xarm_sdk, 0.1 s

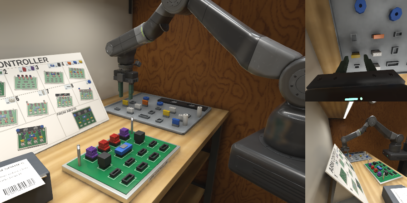R 756 89 59, 0 0 -100, -94 -33 0, 47. Base. Camera -105 638 375, 73 -61 -32, -63 -78 4
arm.set_servo_cartesian([755.8, 88.6, 58.6, 180.0, 0.0, -70.6])
arm.set_gripper_position(362)
base.move(0.0, 0.0, 0.0)

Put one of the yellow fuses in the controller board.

arm.set_servo_cartesian([755.6, 88.9, 49.9, 180.1, 0.0, -70.6])
base.move(0.0, 0.1, 0.0)
